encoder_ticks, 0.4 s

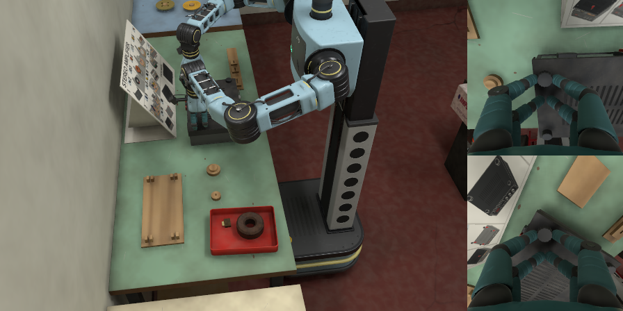R joints 73 49 -81 105 78 -89 -157, 464 -191 919, 0 0 -100, -85 -53 0, 19, tips 18 -18 131, 19 17 131, -19 7 127, -19 -7 127. L joints 79 22 -89 93 80 -88 159, 456 31 918, 0 0 -100, -5 -100 0, 19, tips 19 17 131, 19 -18 130, -19 -8 128, -19 10 128. Torso joints 721. Base. Camera 428 1248 2030, -5 -68 -73, -99 11 -4
2874,2603,1127,3239,2934,1040,263,19,18,-18,131,19,17,131,-19,7,127,-19,-7,127,2947,2294,1035,3105,2953,1052,3855,19,19,17,131,19,-18,130,-19,-8,128,-19,10,128,721,0,0,2048

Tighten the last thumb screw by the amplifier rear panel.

2868,2575,1144,3191,2928,1029,802,4,19,-8,128,19,5,126,-19,5,126,-19,-5,126,2969,2316,1013,3104,2972,1069,3269,4,19,8,128,19,-6,126,-19,-3,126,-19,6,127,720,0,0,2048
